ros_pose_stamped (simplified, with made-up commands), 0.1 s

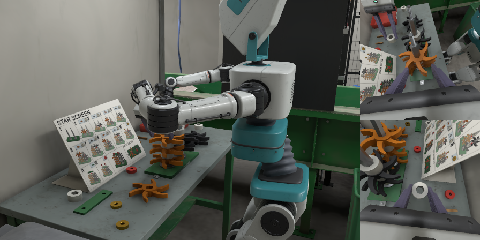R 559 -144 102, 7 57 -82, 99 -11 1, 51. L 420 99 177, -3 -57 -82, -100 5 -1, 76. Base. Camera -137 1348 630, 34 -90 -27, -93 -36 1
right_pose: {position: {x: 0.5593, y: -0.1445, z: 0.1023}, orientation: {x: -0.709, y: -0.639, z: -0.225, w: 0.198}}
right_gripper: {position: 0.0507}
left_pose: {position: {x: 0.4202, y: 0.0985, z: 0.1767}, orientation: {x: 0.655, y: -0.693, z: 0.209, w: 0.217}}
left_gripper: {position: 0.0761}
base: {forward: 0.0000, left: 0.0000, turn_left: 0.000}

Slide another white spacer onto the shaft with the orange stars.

right_pose: {position: {x: 0.5444, y: -0.1255, z: 0.1502}, orientation: {x: -0.706, y: -0.642, z: -0.221, w: 0.201}}
right_gripper: {position: 0.0408}
left_pose: {position: {x: 0.4146, y: 0.1484, z: 0.1667}, orientation: {x: 0.658, y: -0.690, z: 0.206, w: 0.218}}
